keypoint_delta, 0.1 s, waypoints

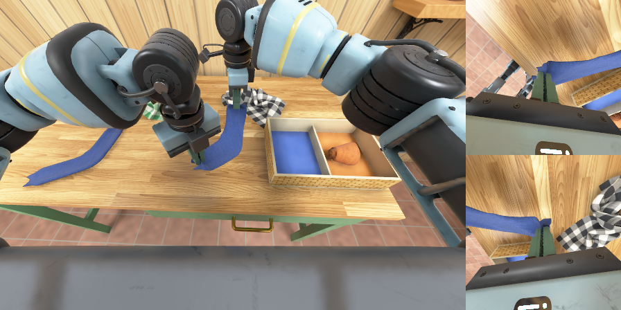R 11 308 411, 1 100 -1, -5 1 100, 3. L -83 309 208, 0 100 0, 80 1 60, 3. Base. Head 0 55. Camera 1248, 0 82 57, 100 0 0

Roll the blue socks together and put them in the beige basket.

R500500499499501506499500497 L500500500497500498504500503 B500510500 E499500
